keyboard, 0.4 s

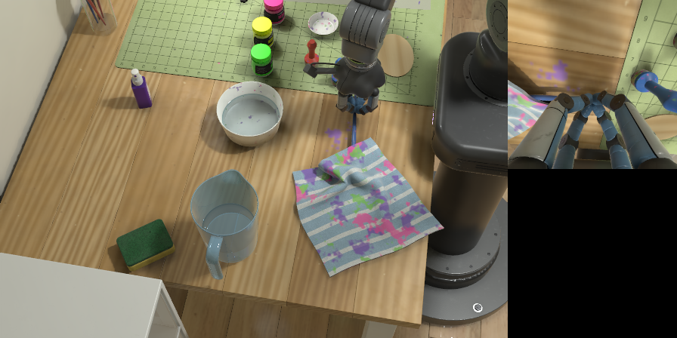R 141 1196 838, 0 100 2, 74 -1 67, 1, tips 0 -8 146, 8 0 146, 0 9 146, -9 0 147. Camera 1226, -5 86 50, 100 6 0

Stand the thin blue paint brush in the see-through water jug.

> d1 r21 w14 i8 l1 x1
